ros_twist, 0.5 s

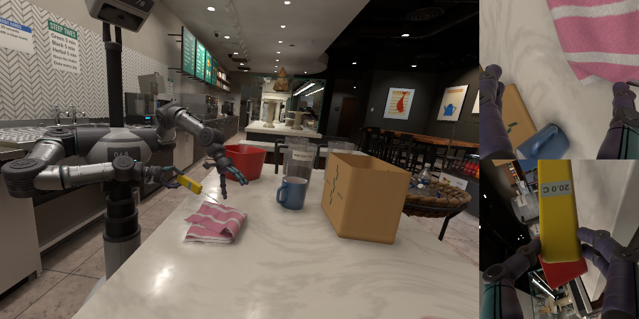R 340 122 935, 37 91 -19, -24 -11 -96, 26, tips 0 -18 96, 8 19 96, -8 20 96. L 546 194 955, 67 7 -74, -74 -7 -67, 83, tips 0 50 96, 8 -49 96, -8 -49 97. Camera 1007 -164 1176, -76 61 -22, 61 79 8

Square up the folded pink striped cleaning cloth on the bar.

right_twist: {linear: {x: 0.000, y: 0.000, z: 0.000}, angular: {x: 0.00, y: 0.00, z: 0.00}}
right_gripper: {position: 0.011}
right_thumb: {thumb_x: 0.000, thumb_y: 0.000, thumb_z: 0.000}
right_index: {index_x: 0.000, index_y: 0.000, index_z: 0.000}
right_middle: {middle_x: 0.000, middle_y: 0.000, middle_z: 0.000}
left_twist: {linear: {x: 0.036, y: -0.001, z: -0.052}, angular: {x: 0.00, y: 0.00, z: 0.00}}
left_gripper: {position: 0.083}
left_thumb: {thumb_x: 0.000, thumb_y: 0.000, thumb_z: 0.000}
left_index: {index_x: 0.000, index_y: 0.000, index_z: 0.000}
left_middle: {middle_x: 0.000, middle_y: 0.000, middle_z: 0.000}
